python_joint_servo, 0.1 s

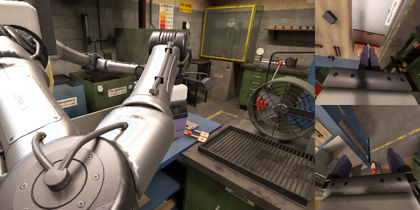R joints 38 72 -25 135 89 -110 54, 346 -357 298, 0 0 -100, 0 -100 0, 94. L joints 59 48 -70 95 70 -88 64, 531 290 118, 0 0 -100, -34 94 0, 3. Torso joints 428. Base. Camera 148 -725 510, 40 84 -37, 91 -42 3
right.servo_j([0.655, 1.253, -0.435, 2.349, 1.557, -1.919, 0.942])
right.gripper.move(0.094)
left.servo_j([1.023, 0.842, -1.219, 1.664, 1.214, -1.533, 1.117])
left.gripper.move(0.003)
torso.move(0.428)
base.move(0.000, 0.000, 0.000)

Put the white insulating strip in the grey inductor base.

left.servo_j([1.001, 0.841, -1.224, 1.650, 1.198, -1.508, 1.107])
left.gripper.move(0.000)
